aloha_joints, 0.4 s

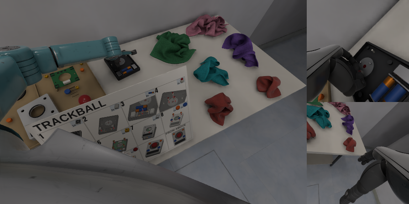R joints -7 53 27 130 54 -84 18, 392 -410 189, 0 0 -100, 100 0 0, 96, tips 15 -12 123, 21 106 124, 4 106 125. L joints 60 46 -76 79 25 -68 92, 576 390 17, 4 4 -100, -72 -69 -6, 1, tips 18 -34 107, 19 -56 109, 7 -45 63. Torso joints 330. Base. Head 20 60. Camera 123 23 568, 47 17 -87, 34 -94 0
[1.040, 0.808, -1.322, 1.373, 0.435, -1.193, 1.598, 0.01, 0.018, -0.034, 0.107, 0.019, -0.056, 0.109, 0.007, -0.045, 0.063, -0.118, 0.932, 0.463, 2.273, 0.940, -1.472, 0.323, 1.00, 0.015, -0.012, 0.123, 0.021, 0.106, 0.124, 0.004, 0.106, 0.125, 0.330, 0.000, 0.000, 0.000, 0.349, 1.049]

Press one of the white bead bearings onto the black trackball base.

[1.039, 0.807, -1.323, 1.373, 0.436, -1.193, 1.598, 0.08, 0.018, -0.029, 0.107, 0.019, -0.061, 0.109, 0.007, -0.045, 0.063, -0.117, 0.932, 0.463, 2.273, 0.940, -1.472, 0.323, 1.00, 0.015, -0.012, 0.123, 0.021, 0.106, 0.124, 0.004, 0.106, 0.125, 0.329, 0.000, 0.000, 0.000, 0.348, 1.051]
